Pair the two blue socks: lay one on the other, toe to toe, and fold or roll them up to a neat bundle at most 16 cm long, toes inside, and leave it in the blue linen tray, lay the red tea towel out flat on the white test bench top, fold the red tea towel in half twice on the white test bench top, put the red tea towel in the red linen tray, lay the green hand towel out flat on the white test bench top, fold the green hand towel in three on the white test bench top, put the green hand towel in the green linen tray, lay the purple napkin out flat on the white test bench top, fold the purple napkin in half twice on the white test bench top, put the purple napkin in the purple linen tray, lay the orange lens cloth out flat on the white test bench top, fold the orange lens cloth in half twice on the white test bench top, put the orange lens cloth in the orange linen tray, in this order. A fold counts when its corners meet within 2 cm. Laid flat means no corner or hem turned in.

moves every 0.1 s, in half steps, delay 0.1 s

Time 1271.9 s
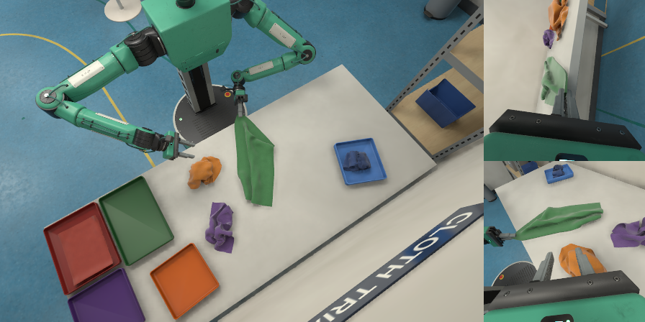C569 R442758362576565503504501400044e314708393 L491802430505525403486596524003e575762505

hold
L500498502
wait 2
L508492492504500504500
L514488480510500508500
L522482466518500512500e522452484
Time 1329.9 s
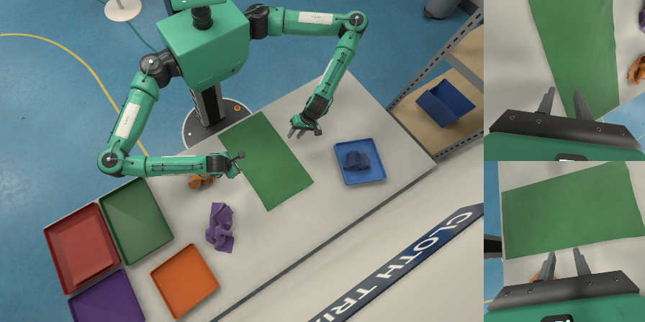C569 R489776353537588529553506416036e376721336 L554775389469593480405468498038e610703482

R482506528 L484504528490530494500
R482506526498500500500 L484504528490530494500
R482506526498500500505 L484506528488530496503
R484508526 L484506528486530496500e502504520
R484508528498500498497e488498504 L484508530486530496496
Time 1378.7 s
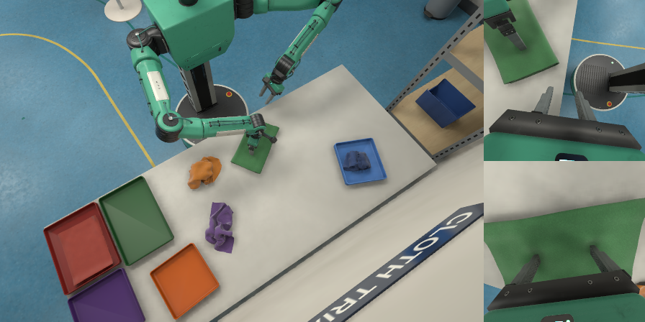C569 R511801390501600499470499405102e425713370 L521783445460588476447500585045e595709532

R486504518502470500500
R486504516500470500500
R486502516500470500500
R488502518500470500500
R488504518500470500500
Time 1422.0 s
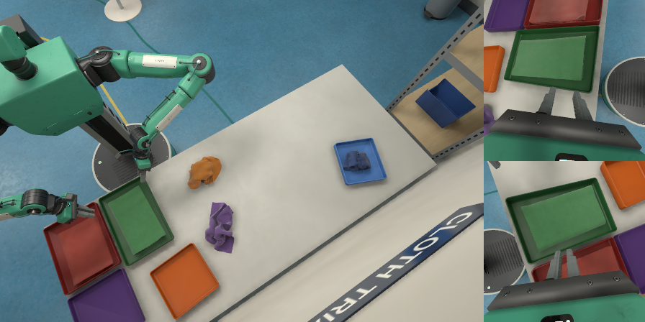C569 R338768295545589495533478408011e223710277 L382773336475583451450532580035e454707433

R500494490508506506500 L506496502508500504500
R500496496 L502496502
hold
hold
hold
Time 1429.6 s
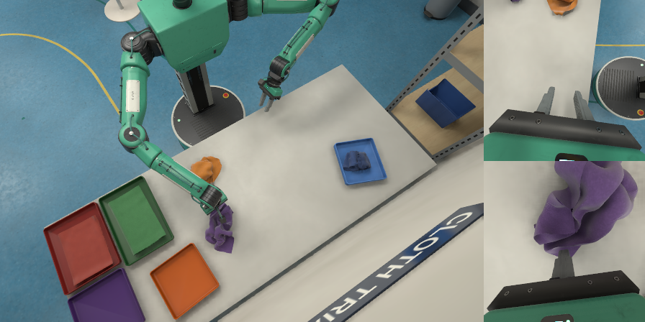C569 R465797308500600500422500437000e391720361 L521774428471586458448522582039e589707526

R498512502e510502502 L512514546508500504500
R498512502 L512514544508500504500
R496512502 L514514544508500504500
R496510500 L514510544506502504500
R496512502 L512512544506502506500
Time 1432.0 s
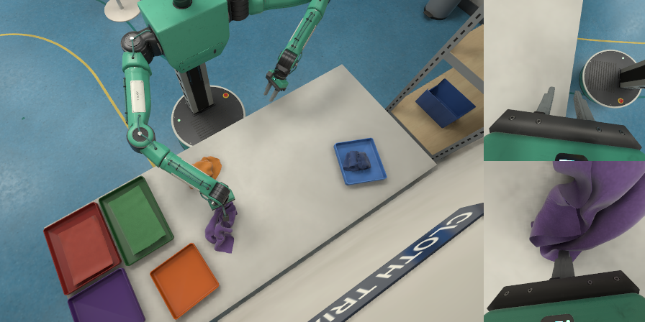C569 R473803313500600500409500458000e397723362 L527779446465588467447510584039e587710544

R550502540500536500500
R552502544500536500500
R550502546500534500500
R550502550502530498500
R550502554502528498500
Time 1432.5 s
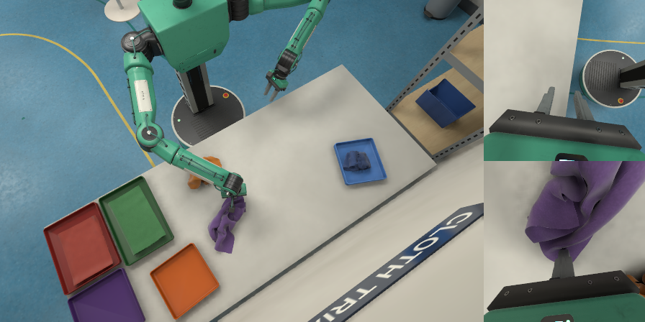C569 R488803324500600499400500492000e407724364 L527779446465588467447510584039e587710544

R550502558500526500500
R548502560500522500500
R546502564500516500500
R544502568500512500500
R540504570500510500500
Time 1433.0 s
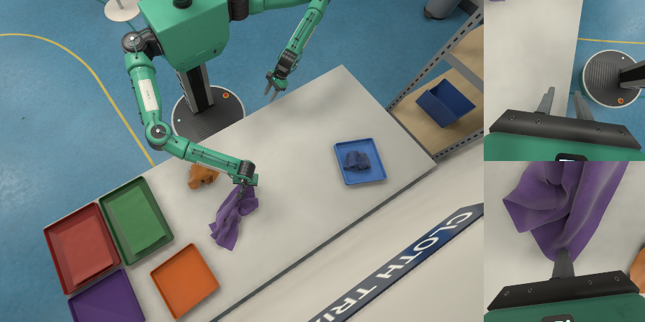C569 R500803338500600500401500511000e414725366 L527779446465588467447510584039e587710544

R536502574
R532502578
R528504578502498500500
R524504580502494500500
R518502582500492500500
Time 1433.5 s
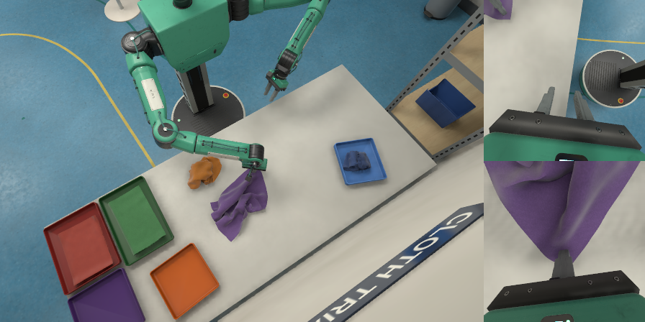C569 R510803356500600500401500515000e420727368 L527779446465588467447510584039e587710544

R512502584500490500500
R506502584502486500500
R500502582502482500500
R494502582500482500500
R490502582500480500500
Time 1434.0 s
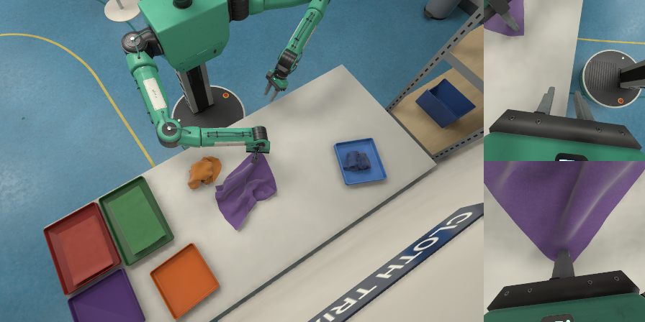C569 R513803377500600500400500503000e422728370 L527779446465588467447510584039e587710544

R486502580502480500500
R482502578502482500500
R478502576500486500500
R478504574500490500500
R478502570502492500500
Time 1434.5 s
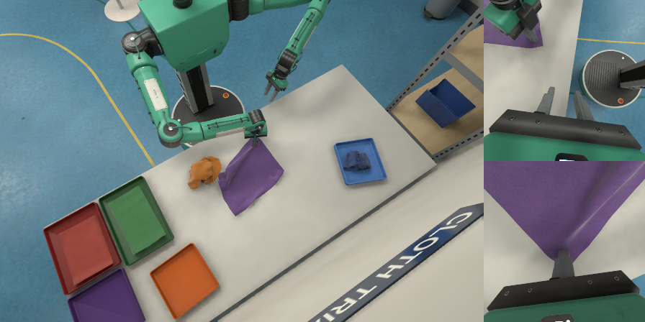C569 R510803398500600499401500487000e423729370 L527779446465588467447510584039e587710544

R476502568502492502500
R476502566500494502500
R476502564500496500500
R476502562502496500500
R478502558
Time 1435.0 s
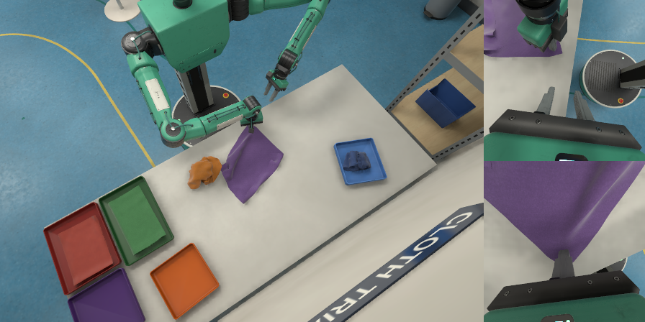C569 R504803416500600499402500481000e424732372 L527779446465588467447510584039e587710544

R480502554
R480502550500502500500
R482502548
R486502538500502500500
hold
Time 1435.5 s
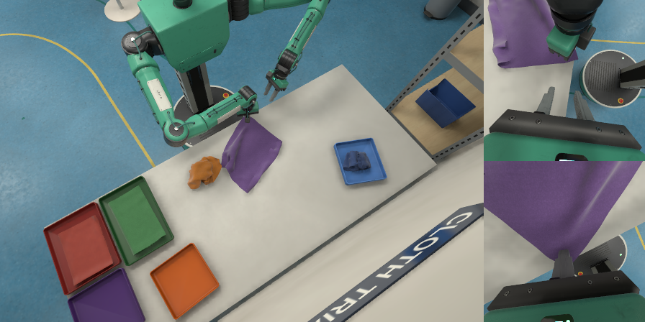C569 R500803428500600500402500481000e427734373 L527779446465588467447510584039e587710544

R494502506
hold
hold
hold
R496490498 L488504506500500500505e500496494
R494476496500498500500 L476512512502500502504
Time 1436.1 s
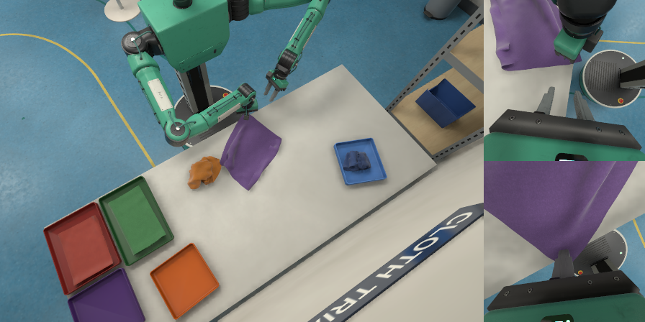C569 R499802430500600500402500482000e427734374 L527780446465588468447510584041e587709544

R492458494500496500500 L464520520
R490448490500496500500 L456528526504500502500
R488448484500490498500 L452532524
R486456476500484498514 L452536516
R484466466498478496506e470468480 L452540512
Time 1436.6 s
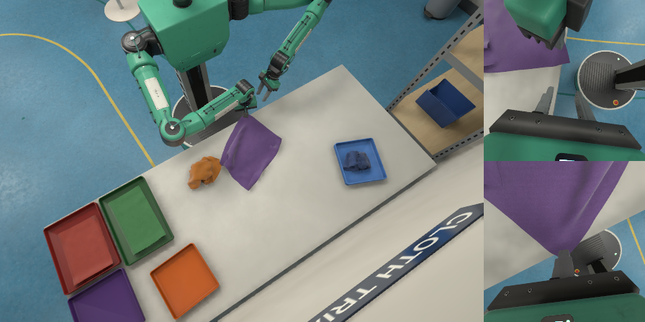C569 R497791427501600500403501474000e423727370 L516788451464588469447508585043e588713540

R482474460498472494507 L454544508498500498505
R480476458498470492500 L458546502492500494500e502528460
R480476458498470492505 L462546494488500492500
R480476458496470492500 L466546492486500492500
R480478458496470494500 L468546492484500490500
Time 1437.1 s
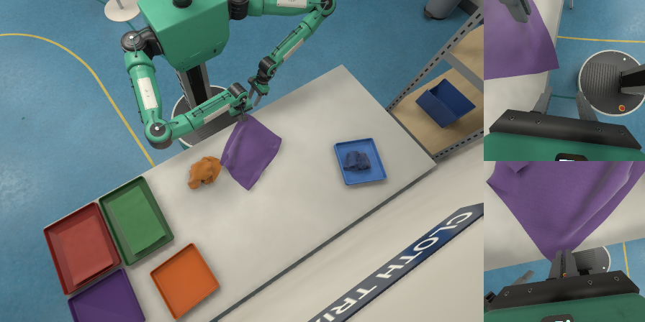C569 R493785417508600499413506452006e414721366 L506799451467587464448515584048e588719532

R482476458498472494500 L476538494480500486500
R482476458498470492503 L484528496476500484500
R482476458498470492500 L490518498474500484504
R482476458498470492500 L494512500472500484503
R486478458498472492500 L496508500472500482500
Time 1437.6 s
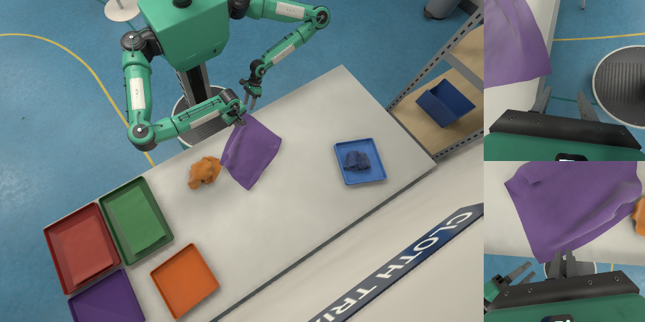C569 R488778404515599500432511427008e398717361 L502808450479581445452540578051e585735531

R486480458498472492504 L496508502472500482500
R488480460502472492500 L496508502472500484500
R490480462504470490500 L496506502472500484500e486538516
R492482462504470490500e458496498 L496504500472498482505e486536512
R492482462504472490503 L496500498472500482500e484536514
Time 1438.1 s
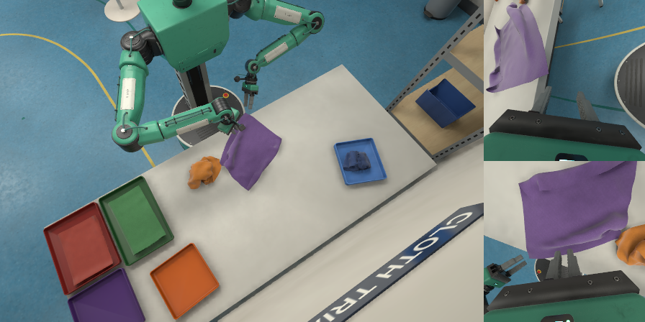C569 R486773393523597507455517412012e385716360 L501810450491567426460566564056e581746537

R492482464504472490500 L498498498472500482500e484532514
R492484464504472490500 L498498498472500482497
R494482464504472490500 L498494496472500484500
R494484462504472490503 L498494496472500484500
R494482464504472488500 L498494496472500482500
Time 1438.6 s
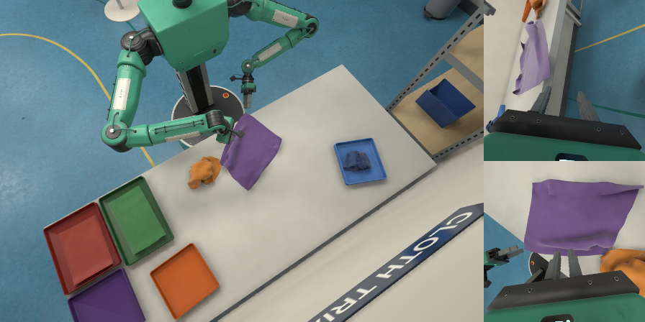C569 R485769383528594518481523405018e377716360 L501809449500547412472585545053e577754541

R494482464504472488500 L498494496472500482500
R494484464502470490500 L498494496472500482500
R494484464502470490503 L498494494474500484507e488522492
R494482466504472490500 L494490476484500490500
R494482464504472490500 L490486456492500496500
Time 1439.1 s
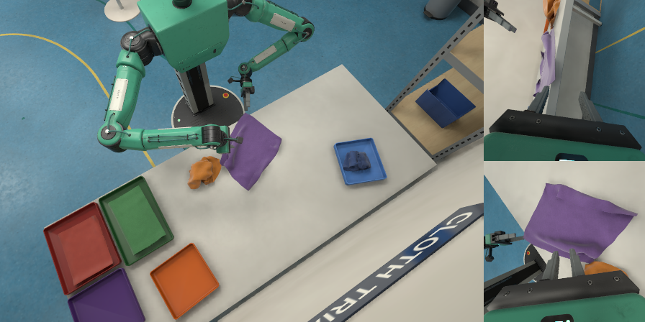C569 R483764373531590529510527404021e373718361 L500808446505525403485596524060e574761539

R494484464504472490500e504502500 L494488444
R494484466504472490503e506500500 L500494442
R496484472502478492500 L502496452
R496490480502484494500 L500498468
R498494492 L500498484
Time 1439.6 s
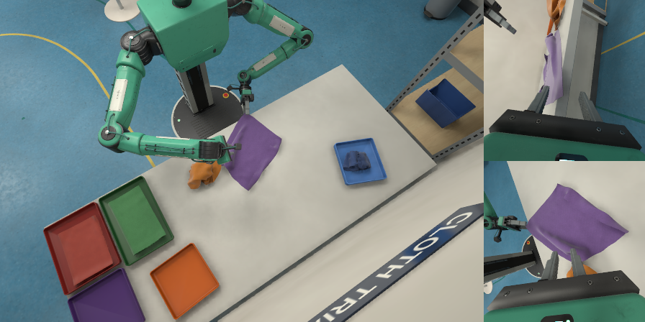C569 R482761364531587539533529410024e374719361 L500806433505524403485596523060e573763530

hold
R500496502500498500500
hold
hold
L496496504500500500488
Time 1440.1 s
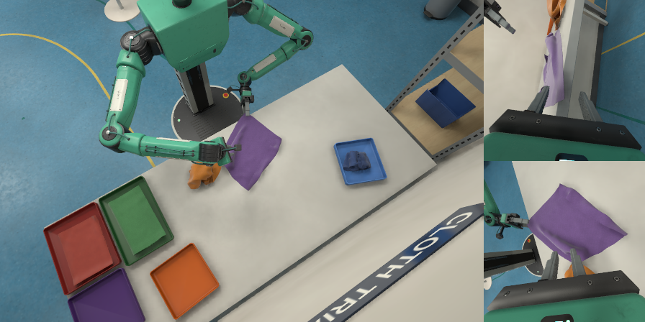C569 R482761364530586540535529411024e374719361 L500806432505524403485596523060e573763530

L494492506500500500473
R498498502 L494490510
L494488510500500500490
L494486508
L496486504500500500491
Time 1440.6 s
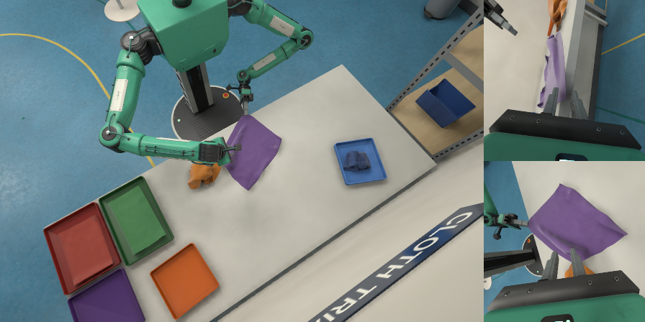C569 R482761364530587540535529411024e374719361 L499804434505524403485596523025e573763530

L498488504
L498492502500500500492
hold
L498500502
L500500502500500500495
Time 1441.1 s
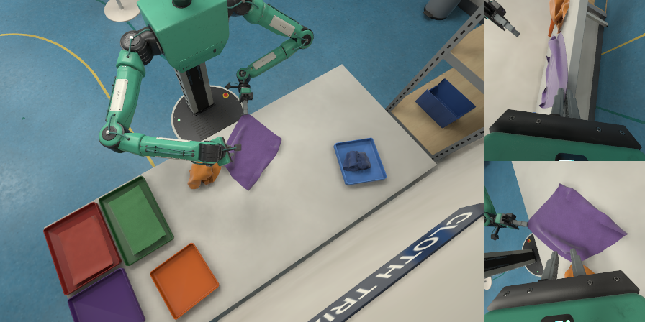C569 R482761364530587540535529411024e374719361 L498802434505525403485596524005e573763531

hold
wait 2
L500496502
hold
hold
L498498500
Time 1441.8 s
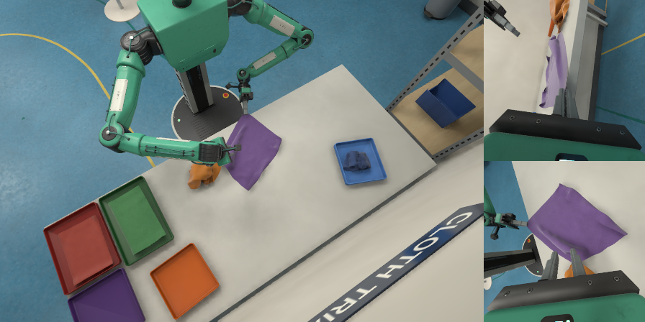C569 R482761364530587540535529411024e374719361 L499802434505525403485596524002e573762531

hold
hold
hold
R498498502498504498500 L504492494506500502500
R498496504498506494500 L508486488512500506500e516482482
R496496506498508492500 L512480480518500512500e522470476
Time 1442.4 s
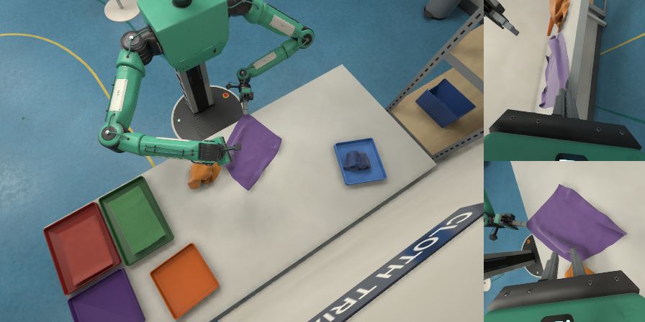C569 R482760364533586538533527410024e373720361 L499801433504529405483594528002e575761529

R494494508498510490505 L516474472522498516500
R496492506498512490500 L524464460522498516500
R494496506498512490500 L518470466526500516500
R494494508498510490497 L516468474528500516500
R494490508498510488500 L514464478528500518500
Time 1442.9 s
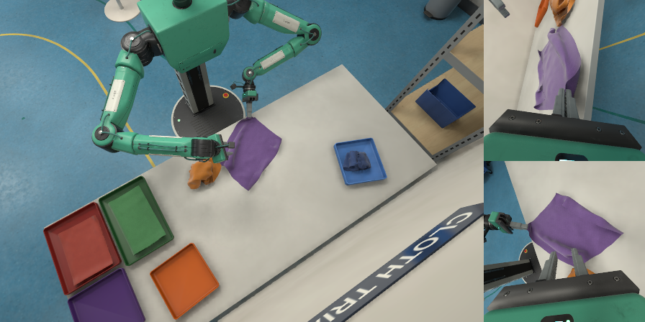C569 R481759366544584533526523406026e365721362 L504794425499551414470582549002e581749522

R496490508498512488500 L512462478528500518500
R494492508498512490500 L512462478528500516500
R494494508498510490500e476498506 L512462478528500516500e518424464
R496494506498510488503 L514462476528500518500
R496494508498512488500 L514460476528500518500
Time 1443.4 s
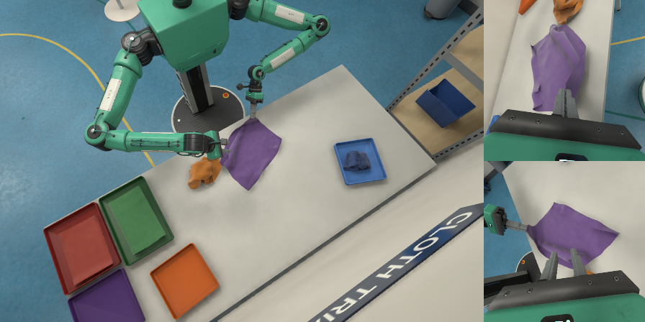C569 R480758367556579526519519404029e357721364 L508784418489570429458561567002e586730514

R494492508498512490500 L516458476528500516500
R496490508498512490500 L514454476526500514500
R496492506498512490500 L514452474524500512500
R496494508496510490500 L514446470522498508500
R496494508496510488505 L516442468520498504500
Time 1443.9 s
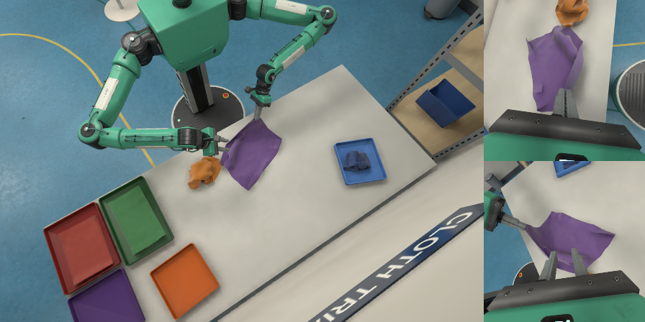C569 R479756369565574518510515402029e350722366 L512772410481582446451539578002e587714507

R496494510498512488500 L516440468520498502500
R498494510498512490503 L518438468518496502500
R498492510498510490500 L520438466518496502500
R500494510498510490500 L520440466518498502500e486460460
R500494510496512490500 L518438468518498502500e484458460
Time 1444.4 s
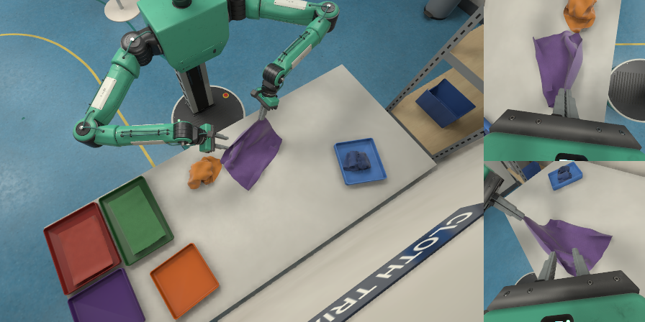C569 R479755371573568510502513401032e346723368 L517757402480589460449526582002e585705499

R500496512494512490500 L516436470518498502500
R500496512494512490500 L516436470514498500500
R502494512494512490505 L516436470510498498500
R502494512494512492500 L516436472508498496500
R504496514494510492500 L516434472508498496500
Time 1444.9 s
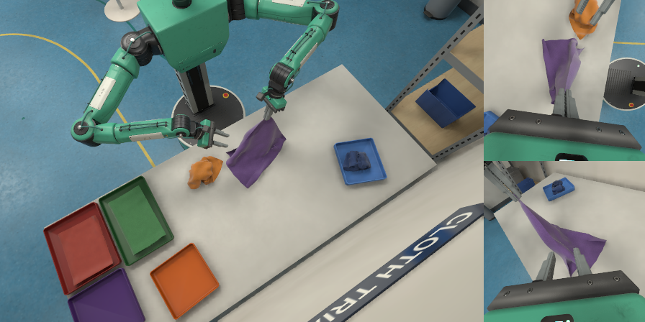C569 R479754373579561498491508401037e343724370 L521741393481594471448515584002e580695490

R504496514494510490500e500508500 L516432472508498498500e476462468
R504496514494512490500 L516432474508500498500e474462466
R504496514494512492500 L516430474508500496500e474464464
R504494514496512490500 L514432472508498496500e472466462
R504498514496512490500 L514432472508498498500e468466462
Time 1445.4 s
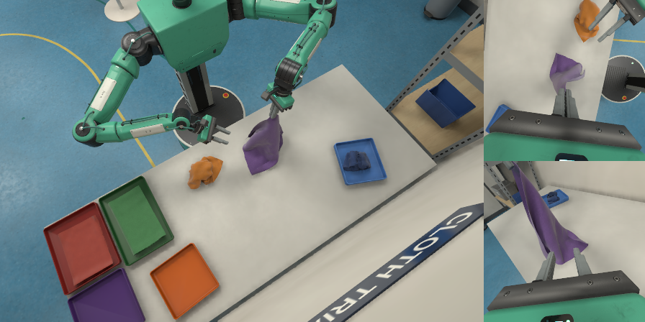C569 R480753376583553486480504402037e343728371 L526721384484597479447509584002e573684479

R504498512494512492500 L514432474508500498500e464468462
R506496514494510492500 L514430474508500496500e462466462
R504496514494510490504 L514428478508498496500e460466462
R504496514494512490500 L512426480508498498500e458464464
R504496514494512492500 L512428482506500498500e456466464
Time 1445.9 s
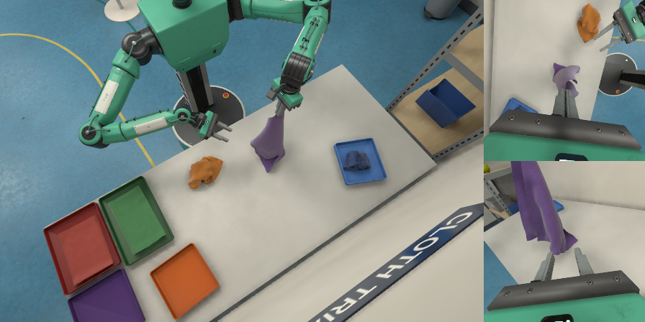C569 R481753379585545474470502404041e345736372 L530702377486598487447503585002e563674470

R506494514494512492500 L512428482506500496500e452464464
R504496512494512490500 L510432482506500496500e448466462
R502496512496510492500 L508442486506500496500
R502496510498506494503 L506458492
R502496506498504496500 L504478498
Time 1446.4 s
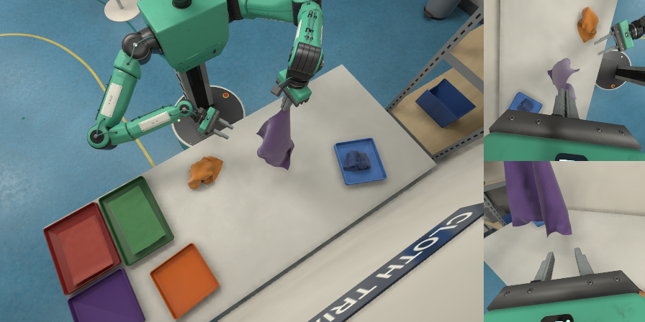C569 R482752382586538465462500407041e348742372 L532687373488599492447500585002e553667464

L502492502
R502498504500500500495
L500498504502500500500
R500498502
hold
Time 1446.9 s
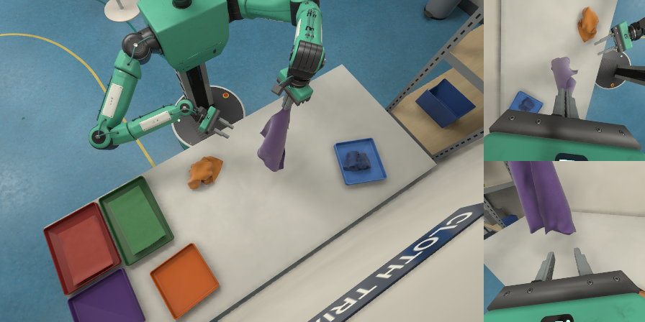C569 R482752382586537464461501408039e348744373 L532685372489599493447500585002e551665462

hold
hold
hold
hold
R502500504 L502498506
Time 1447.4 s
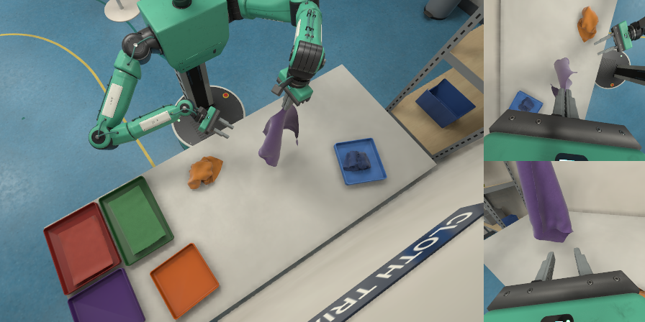C569 R482752382586537464461501408039e348743373 L532685372489599493447500585002e551665462

hold
hold
hold
hold
hold
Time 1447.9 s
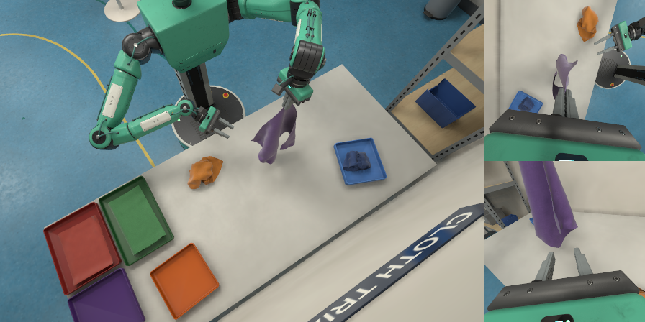C569 R483752382586537464461501408039e348744373 L533685373489599493447500585002e551665462

hold
hold
hold
hold
hold
